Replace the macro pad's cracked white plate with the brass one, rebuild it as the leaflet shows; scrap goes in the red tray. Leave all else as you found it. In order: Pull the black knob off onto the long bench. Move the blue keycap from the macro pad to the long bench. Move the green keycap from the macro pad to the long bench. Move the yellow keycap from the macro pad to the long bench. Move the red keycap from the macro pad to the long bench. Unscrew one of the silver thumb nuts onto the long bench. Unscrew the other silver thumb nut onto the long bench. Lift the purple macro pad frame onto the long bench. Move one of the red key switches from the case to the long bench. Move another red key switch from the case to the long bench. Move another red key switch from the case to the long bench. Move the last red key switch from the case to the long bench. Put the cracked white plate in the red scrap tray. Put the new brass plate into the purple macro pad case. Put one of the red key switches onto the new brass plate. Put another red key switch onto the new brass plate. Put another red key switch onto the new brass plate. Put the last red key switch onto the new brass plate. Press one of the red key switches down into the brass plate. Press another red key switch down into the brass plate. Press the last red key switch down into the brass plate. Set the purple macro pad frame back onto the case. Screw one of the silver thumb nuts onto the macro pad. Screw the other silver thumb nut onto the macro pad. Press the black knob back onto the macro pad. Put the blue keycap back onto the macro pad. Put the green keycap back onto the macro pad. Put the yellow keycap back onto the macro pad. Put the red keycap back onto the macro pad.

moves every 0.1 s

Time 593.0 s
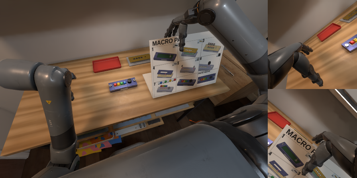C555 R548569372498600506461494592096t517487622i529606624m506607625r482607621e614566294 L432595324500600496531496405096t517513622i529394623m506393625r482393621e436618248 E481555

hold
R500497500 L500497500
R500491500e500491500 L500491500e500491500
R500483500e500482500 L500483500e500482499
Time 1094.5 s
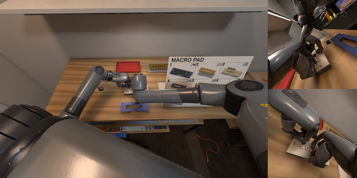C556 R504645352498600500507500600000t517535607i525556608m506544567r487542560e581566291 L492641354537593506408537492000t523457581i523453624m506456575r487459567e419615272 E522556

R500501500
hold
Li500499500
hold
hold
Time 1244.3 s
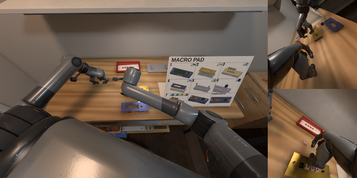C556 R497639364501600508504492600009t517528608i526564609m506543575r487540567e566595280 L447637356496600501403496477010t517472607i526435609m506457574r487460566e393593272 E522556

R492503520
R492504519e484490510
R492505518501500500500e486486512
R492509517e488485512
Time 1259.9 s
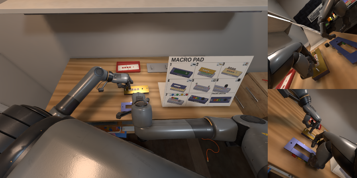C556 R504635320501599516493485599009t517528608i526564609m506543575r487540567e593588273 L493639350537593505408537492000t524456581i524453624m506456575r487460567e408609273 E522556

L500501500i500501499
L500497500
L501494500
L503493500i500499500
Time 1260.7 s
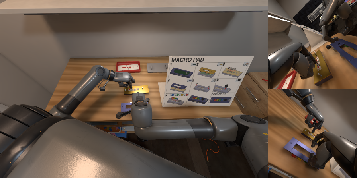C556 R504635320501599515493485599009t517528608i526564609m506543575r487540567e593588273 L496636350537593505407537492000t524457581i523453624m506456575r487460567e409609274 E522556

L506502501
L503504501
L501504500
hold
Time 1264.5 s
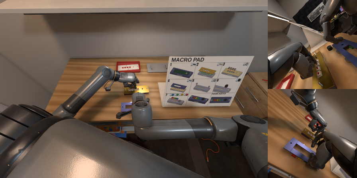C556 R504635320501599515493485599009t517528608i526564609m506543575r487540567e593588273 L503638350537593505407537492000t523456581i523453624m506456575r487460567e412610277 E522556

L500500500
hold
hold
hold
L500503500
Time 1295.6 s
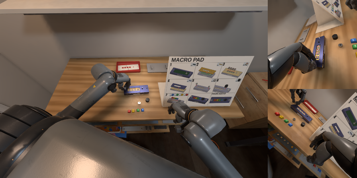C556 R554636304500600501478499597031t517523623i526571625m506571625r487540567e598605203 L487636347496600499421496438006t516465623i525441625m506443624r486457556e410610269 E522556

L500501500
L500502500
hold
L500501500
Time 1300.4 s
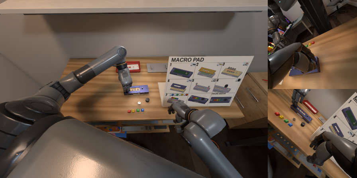C556 R554636304500600501478499597031t517523623i526571625m506571625r487540567e598605203 L484638348500600504460496592009t516467624i525440624m506443624r486457556e417593311 E522556

Lt500502500i500498500m500498500
Lt500502500i500498500m500498500
Li500498500m500498500
L500500500m500498500
L500500500500498500500i500501500
L500500500500490500500e489492499
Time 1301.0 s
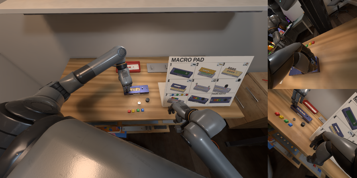C556 R554636303500600501478499597031t517523623i526571625m506571625r487540567e598605203 L484639348500600504457496590013t516469624i525438624m506440624r486457556e417593311 E522556

L499499499500480500500e481491493
L499499499500468500500m500499500r500501503e477498482
L500500499500459500500e478509470
L500500499500455500500r500501502e479512463
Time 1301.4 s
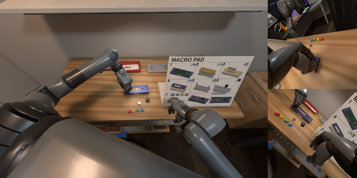C556 R554636304500600501478499597031t517523623i526571625m506571625r487540567e598605203 L484638347497600503419496558013t516469624i525439624m506439625r487458559e408593304 E522556

L501500499500454499500
L500500500501454499500
L500500500501455500500r500500501
L500500499500455500500r500500502e492513461
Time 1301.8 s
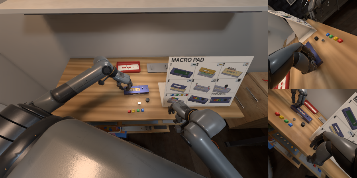C556 R554636304500600501478499597031t517523623i526571625m506571625r487540567e598605203 L486639347496600501400496495013t516469624i525439625m506439624r487459559e401596288 E522556

L500500499500454500500e501518461
L501500500501454500500e509522462
L501500500501455500500e518526464
L501500500501455500500
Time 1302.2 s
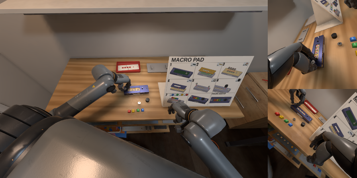C556 R554636304500600501478499597031t517523623i526571625m506571625r487540567e598605203 L487638347496600499420496440013t516469624i525439625m506439624r487459560e404605272 E522556

L501501500500454500500
L501501500500454500500
L501501499500454501500
L502500499500455501500
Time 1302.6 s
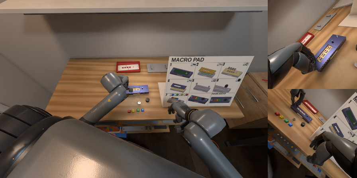C556 R554636304500600501478499597031t517523623i526571625m506571625r487540567e598605203 L488638349499600497484497401013t516469624i525439625m506439624r487459560e420616263 E522556

L502500499500457501500
L502500500499465501500
L502501500499475501500
L502501500499487501500
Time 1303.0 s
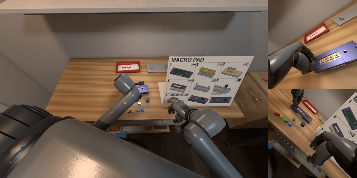C556 R554636304500600501478499597031t517523623i526571625m506571625r487540567e598605203 L488638350501600496530496405013t516469624i525439624m506439624r487459560e436622262 E522556

L502501500500496501500
hold
Li500499500r500501503
Lt501495500i500503500m500503500r500501506
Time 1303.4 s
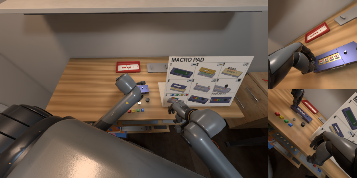C556 R554636304500600501478499597031t517523623i526571625m506571625r487540567e598605203 L488638350500600497532497405013t516469624i525439624m506439624r487459562e438622262 E522556

L500500500t501493500i500504500m500505500
hold
Lt500497499i500501500m500501500
Lt501494498i500502499m500502499
Lt501490497i500504499m500503498r500500497
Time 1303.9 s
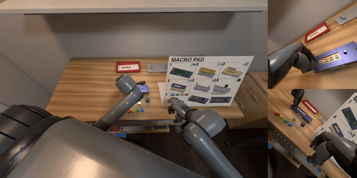C556 R554636304500600501478499597031t517523623i526571625m506571625r487540567e598605203 L488638350500600496531497405008t517466624i525441625m506441625r487460566e438622262 E522556

Lt501488496i500504498m500504497
L500501500i500505499m500505498
Lr500500497
Lm500504499
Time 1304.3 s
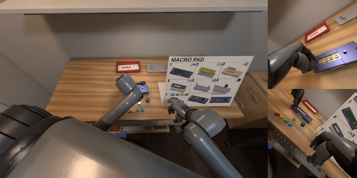C556 R554636304500600501478499597031t517523623i526571625m506571625r487540567e598605203 L488638350500600497531497405007t517465624i525442625m506442624r487459562e438622262 E522556

Li500505498r500500497
hold
L499501500500501500500r500500497
L499501500500507500500
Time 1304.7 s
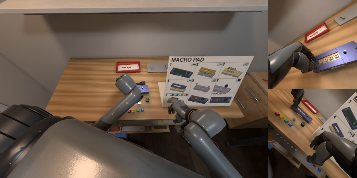C556 R554636304500600501478499597031t517523623i526571625m506571625r487540567e598605203 L488638350500600497531497405007t517465624i525442624m506442624r487460560e438622262 E522556

L499501500499514500500
L499501500499521500500r500499498
L499500500500526500500
L499500500500529500500
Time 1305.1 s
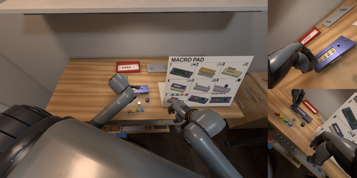C556 R554636304500600501478499597031t517523623i526571625m506571625r487540567e598605203 L488638349498600496498496400007t517465624i525442624m506442624r487459557e429620262 E522556

L499501500500530500500r500499499
L499500500500530500500
L499500500500530500500
L500501501500529500500
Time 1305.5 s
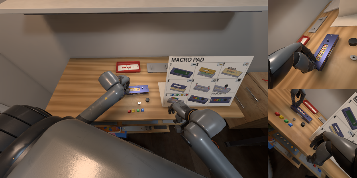C556 R554636304500600501478499597031t517523623i526571625m506571625r487540567e598605203 L488638348496600497460496408006t517465624i525442624m506442624r486458556e417615264 E522556

L500501501500529500500
L499500500500530499500
L499500500500530499500
L500500501500530500500
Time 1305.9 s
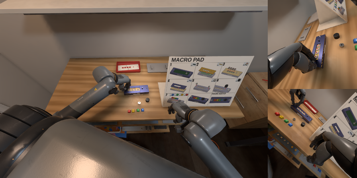C556 R554636304500600501478499597031t517523623i526571625m506571625r487540567e598605203 L487639347496600499425496434006t517465623i525441624m506442624r486458556e407608270 E522556

L500500501500530500500
L500500501500530500500
L500500501500529500500
L500500500499529500500
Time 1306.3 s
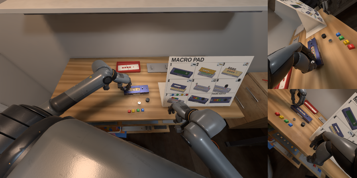C556 R554636304500600501478499597031t517523623i526571625m506571625r487540567e598605203 L486639347495600502403496476006t517465623i525442624m506442624r486458556e401600280 E522556

L500500500499530500500
L500501501500530500500
L500500501500529500500
L500500500500529500500
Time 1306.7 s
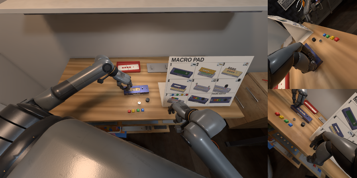C556 R554636304500600501478499597031t517523623i526571625m506571625r487540567e598605203 L485639347496600504402495520006t517465623i525442624m506442624r486458556e401595291 E522556

L501500501500530500500
L501500501499530500500
L501500500499529500500
L501501500500529500500
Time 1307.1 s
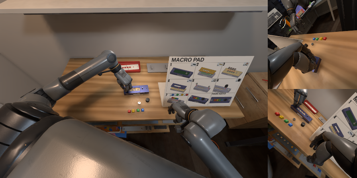C556 R554636304500600501478499597031t517523623i526571625m506571625r487540567e598605203 L484639347498600505420496560006t517465623i525442624m506442624r486458556e406592301 E522556

L501501500500529500500
L501500500500529500500
L501500500500528500500
L501500500500523501500
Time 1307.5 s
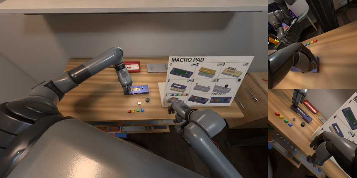C556 R554636303500600501478499597031t517523623i526571625m506571625r487540567e598605203 L484639348501600505451496587006t517465623i525442624m506442624r486458556e412591310 E522556

L501501500500516501500
L501501500500508500500
Lt500490497m500504498r500499500
hold
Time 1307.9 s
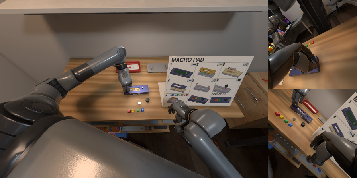C556 R554636304500600501478499597031t517523623i526571625m506571625r487540567e598605203 L484639348501600505461496592006t517465623i525442624m506442624r486458556e415590313 E522556

hold
Lt500493498i500504499m500503499
Lt500498500i500501500m500501500
Lt500501500i500499500m500499500
Lt500501500i500499500m500498500
Lt500502500i500498500m500498500
Li500498500m500498500
Li500498500m500498500
hold
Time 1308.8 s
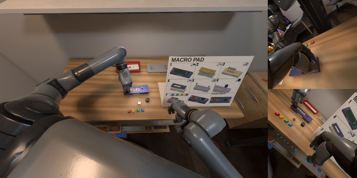C556 R554636304500600501478499597031t517523623i526571625m506571625r487540567e598605203 L484639348501600505460496592012t517468624i525439625m506440624r486457556e415590313 E522556

L500500500500498500500
L499500500500490500500
L499499500500479500500i500501500
L499499499500467500500
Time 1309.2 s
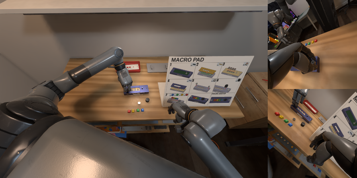C556 R554636303500600501478499597031t517523623i526571625m506571625r487540567e598605203 L484639348500600505447496584013t516468624i525438625m506439624r486457556e412591310 E522556

L500500499500459500500r500502503
L499500499500455499500
L499500499500454499500r500501503
L500500499500455499500
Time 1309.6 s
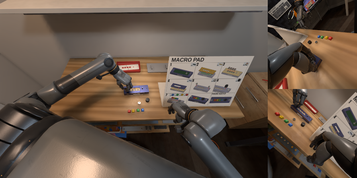C556 R554636304500600501478499597031t517523623i526571625m506571625r487540567e598605203 L485639347497600504407496536013t516468624i525439625m506439624r487459559e402592297 E522556

L501500499500455499500r500500501e486509462
L501499499500454499500i500499500r500501503e492513461
L500499500500454499500e499518461
L500500499500454499500e509523462
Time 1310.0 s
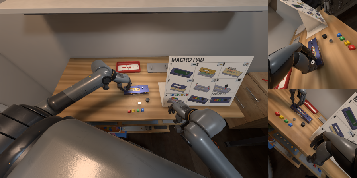C556 R554636304500600501478499597031t517523623i526571625m506571625r487540567e598605203 L486638347497600501405497470013t516468624i525438625m506439624r487459562e399597281 E522556

L501500499500454500500m500499500r500500503e519528463
L501500499501454500500e528531467
L501500500501454500500e535531472
L501500500500454500500e541529478
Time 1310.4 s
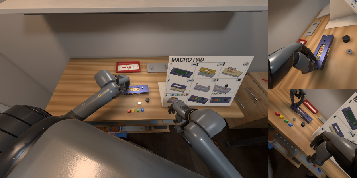C556 R554636304500600501478499597031t517523623i526571625m506571625r487540567e598605203 L488638348499600498452498412014t516468624i525438625m506438624r487459565e409610267 E522556

L501500500500454501500r500500501
L502500500500454501500
L503500500500457501500
L503500499500465501500
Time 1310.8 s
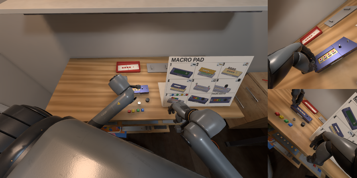C556 R554636304500600501478499597031t517523623i526571625m506571625r487540567e598605203 L488638349500600497508497400014t516468624i525438625m506438624r487459565e428620262 E522556

L502500499500475501500r500500501
L501500500499487501500
hold
L500500500500499500500
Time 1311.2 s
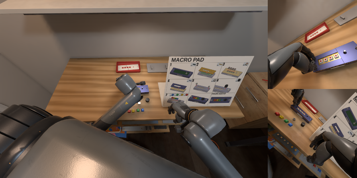C556 R554636304500600501478499597031t517523623i526571625m506571625r487540567e598605203 L488638350500600497531497405014t516468624i525438625m506438624r487459566e437622263 E522556

hold
hold
Lt500495500i500504500m500503500
Lt500494500i499506500m500505500
Lt500494500
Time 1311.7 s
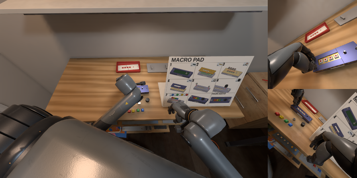C556 R554636304500600501478499597031t517523623i526571625m506571625r487540567e598605203 L488638349501600497532497405009t516466624i525440625m506439625r487459566e437622263 E522556

Lt500497499i500502499m500501499
Lt501493497i500503498m500502498r500500499
Lt501489496i500505498m500504498r500500497
hold
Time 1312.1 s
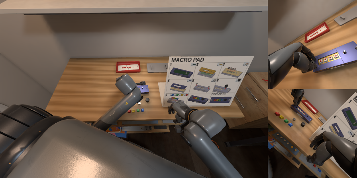C556 R554636304500600501478499597031t517523623i526571625m506571625r487540567e598605203 L488638349501600497532497405007t517464624i525441625m506440624r487459565e437622263 E522556

L499500500t501491497r500500497
Lm500504498r500500497
L500501500
Lr500500497
hold
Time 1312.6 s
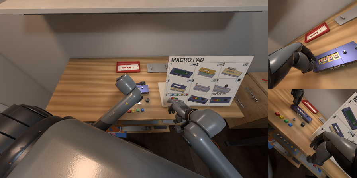C556 R554636304500600501478499597031t517523623i526571625m506571625r487540567e598605203 L488639349501600497532497405007t517464623i525441625m506440624r487459560e437622263 E522556

L500501500500502500500r500499497
L500501500500507500500
L499501500500513500500
L499500500500521500500r500499498
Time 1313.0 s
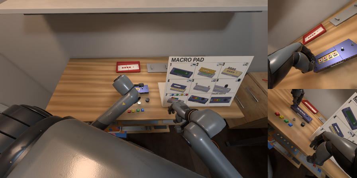C556 R554636304500600501478499597031t517523623i526571625m506571625r487540567e598605203 L488639349500600497518497402007t517464623i525441625m506440624r487458558e433621262 E522556

L499500500500527500500
L499501500500529500500
L499501500500529500500
L499500500500529500500
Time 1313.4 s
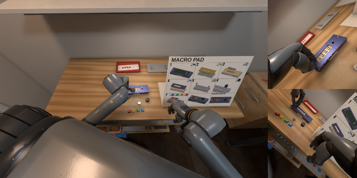C556 R554636304500600501478499597031t517523623i526571625m506571625r487540567e598605203 L488639348498600497476497403007t517464623i525441625m506440624r486458556e422617262 E522556

L500500500500530500500
L500500500501530500500
L500500500501529500500
L500501500500529500500
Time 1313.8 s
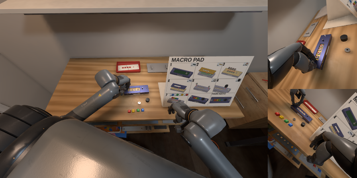C556 R554636304500600501478499597031t517523623i526571625m506571625r487540567e598605203 L488639347497600499437497422007t517464623i525441625m506440624r486458556e410610267 E522556

L500500501500529500500
L500500501500529500500
L500501501500529500500
L500500501500529500500
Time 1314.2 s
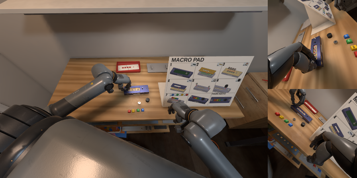C556 R554636304500600501478499597031t517523623i526571625m506571625r487540567e598605203 L487639347496600501410497456007t517465623i525441625m506441624r486458556e401601276 E522556

L500500501500529500500
L500500501500529500500
L500501501500529501500
L501501501500529501500
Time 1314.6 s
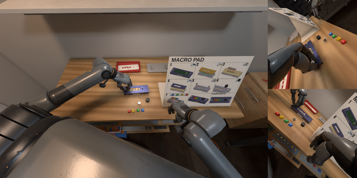C556 R554636304500600501478499597031t517523623i526571625m506571625r487540567e598605203 L486639347496600503400496493007t517465623i525441625m506441624r486458556e398594287 E522556

L500500500500529500500
L500500500499530500500
L501501500499530501500
L501501500500529501500
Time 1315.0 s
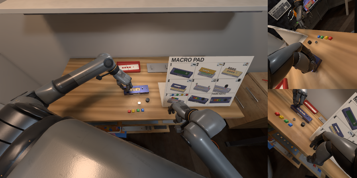C556 R554636303500600501478499597031t517523623i526571625m506571625r487540567e598605203 L485639347498600505409496541007t517465623i525442625m506441624r486458556e401591297 E522556

L501501500500529500500t500491497m500502499
L500500500500530500500
L501500500500530501500
L501501500500529501500
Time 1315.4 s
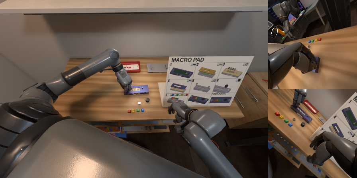C556 R554636303500600501478499597031t517523623i526571625m506571625r487540567e598605203 L484639347500600506435495576007t516465623i525442625m506441624r486458556e407589306 E522556

L501501500500528501500
L501501500500523501500
L501501499500516501500
L501501499500508500500
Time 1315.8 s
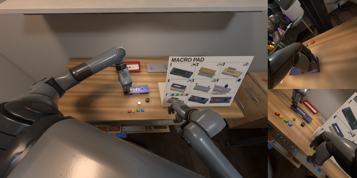C556 R554636303500600501478499597031t517523623i526571625m506571625r487540567e598605203 L483639348502600506460495591007t516465623i525442625m506441624r486458556e413588312 E522556

hold
hold
L501501499500500501500t501493499i500503499m500501500
Lt500498500i500501500
Lt500501500i500499500m500499500
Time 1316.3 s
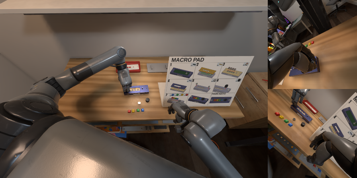C556 R554636304500600501478499597031t517523623i526571625m506571625r487540567e598605203 L484639348502600506461495592008t516465624i525442625m506441624r486458556e414588313 E522556

Li500498500m500498500
Lt500501499i500498500
hold
L500500500500498500500
